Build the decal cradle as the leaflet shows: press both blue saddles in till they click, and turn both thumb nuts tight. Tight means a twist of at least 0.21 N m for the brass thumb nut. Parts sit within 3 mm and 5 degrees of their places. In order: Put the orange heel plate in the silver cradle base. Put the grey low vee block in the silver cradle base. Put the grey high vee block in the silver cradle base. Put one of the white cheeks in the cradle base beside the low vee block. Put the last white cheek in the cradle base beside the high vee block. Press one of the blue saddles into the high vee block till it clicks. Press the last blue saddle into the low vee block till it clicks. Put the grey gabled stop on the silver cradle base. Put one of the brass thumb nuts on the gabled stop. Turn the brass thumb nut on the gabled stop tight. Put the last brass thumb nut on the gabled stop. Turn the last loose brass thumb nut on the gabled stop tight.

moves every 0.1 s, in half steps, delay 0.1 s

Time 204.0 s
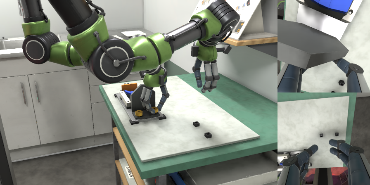C521 R546581463500600500530500405027t500477645i512521646m488522646e476541408 L508610483497600498585504553019t500520645i512483646m488485646e410552493

hold
Lt500495499i500504499m500504499
Lt500501500i500501500m500501500
Lt500502500i500498500m500498500
Lt500503500i500497500m500497500
Lt500503500i500496500m500496500
Lt500503500m500496500
Lt500502500i500496500m500495500
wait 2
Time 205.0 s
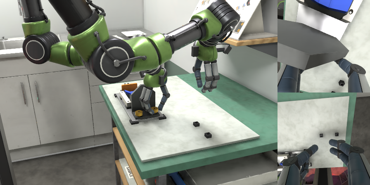C521 R546581463500600500530500405027t500477645i512521646m488522646e476541408 L508610483497600497585504553029t500525645i512478647m488479646e410552493

Lm500498500
L490498505511502504500
L476496515529502509500
L473494506534502511500
L483494480525500508500
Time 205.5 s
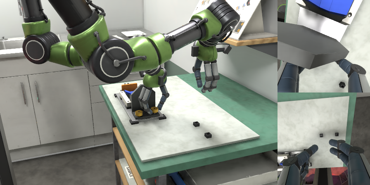C521 R546581463500600500530500405027t500477645i512521646m488522646e476541408 L506610485495600504585503552031t500525645i512476647m488476646e410552493

L505496458
L527498450
L537500462
L538500485t500493499
L529498515500500500500t500497500
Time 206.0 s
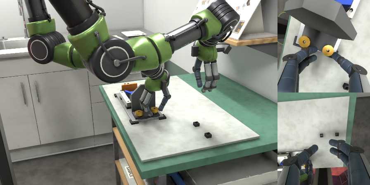C521 R546581464500600500530500405027t500477645i512521646m488522646e476541408 L508609479491598515585500552033t500527646i512476647m488476646e416551490

L512498542t500499500
L489498553t500501500
L467500557
L458502541i500508498
L455502515
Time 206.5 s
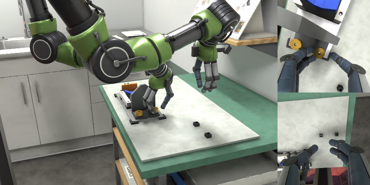C521 R546581463500600500530500405027t500477645i512521646m488522646e475541408 L510609485491599514585500552035t500525645i512472647m488473647e416552491

L467500485i500502500m500506500
L484498459m500503500
L506500447i500499500m500501500
L528500446i500499500
L541500458t500495499
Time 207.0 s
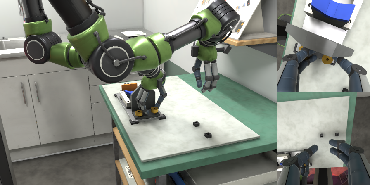C521 R546581464500600500531500405027t500477645i512521646m488522646e476541408 L505609482491598515585500552037t500531646i512476646m488477647e414552491

L542500482t500493499
L531498514t500497500
L513498540t500499500
L489498553t500501500
L467500557i500503500
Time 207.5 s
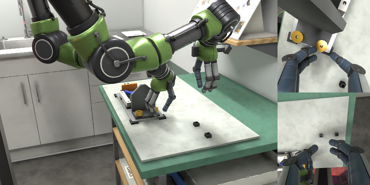C521 R546581463500600500530500405027t500477645i512521646m488522646e475541408 L512610480491598515585500552032t500524645i512473647m488476647e419551489

L458502541i500508499
L454502519i500508499
L464502488i500503499m500506499
L482500458i500501500m500503500
L504500442i500499500m500501500
